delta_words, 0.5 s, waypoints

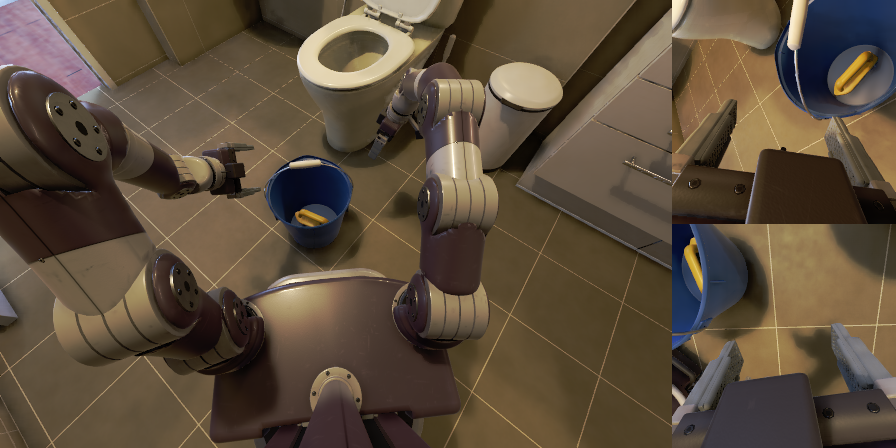R 146 643 609, -23 97 3, 53 10 84, 94. L -219 530 423, 33 70 64, 10 65 -76, 94. Camera 974, 0 89 45, 100 0 0

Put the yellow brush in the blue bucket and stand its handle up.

R right 2 tipaway 0 L right 0
